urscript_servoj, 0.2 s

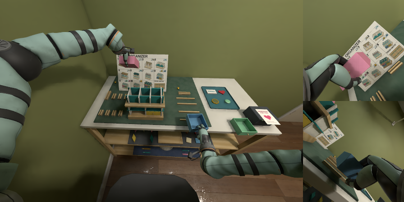R joints 43 63 -99 123 98 111 -93, 409 -257 862, 70 -8 -71, 70 -9 71, 10, tips 12 27 104, 17 48 104, 3 50 104. L joints 104 47 -92 67 -119 64 -148, 687 168 1123, 9 1 -100, -100 0 -9, 10, tips 12 -27 104, 18 -49 105, 3 -51 103. Torso joints 287. Base. Camera 119 2 1415, 68 3 -73, 4 -100 0
servoj([0.7580, 1.0967, -1.7305, 2.1396, 1.7025, 1.9358, -1.6290]) # right
rq_move(224) # right
set_thumb([0.012, 0.027, 0.104]) # right
set_index([0.017, 0.048, 0.104]) # right
set_middle([0.003, 0.050, 0.104]) # right
servoj([1.8153, 0.8290, -1.6014, 1.1631, -2.0683, 1.1108, -2.5814]) # left
rq_move(223) # left
set_thumb([0.012, -0.027, 0.104]) # left
set_index([0.018, -0.049, 0.105]) # left
set_middle([0.003, -0.051, 0.103]) # left
set_torso([0.287])
set_base([0.000, 0.000, 0.0000])

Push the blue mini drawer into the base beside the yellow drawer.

servoj([0.7418, 0.9669, -1.6711, 2.1399, 1.6772, 2.0375, -1.7922]) # right
rq_move(255) # right
set_thumb([0.013, 0.038, 0.101]) # right
set_index([0.017, 0.044, 0.103]) # right
set_middle([0.003, 0.048, 0.104]) # right
servoj([1.8201, 0.8322, -1.6008, 1.1665, -2.0680, 1.1139, -2.5822]) # left
rq_move(255) # left
set_thumb([0.013, -0.036, 0.101]) # left
set_index([0.017, -0.046, 0.104]) # left
set_middle([0.003, -0.048, 0.103]) # left
set_torso([0.285])
set_base([0.000, 0.000, 0.0001])
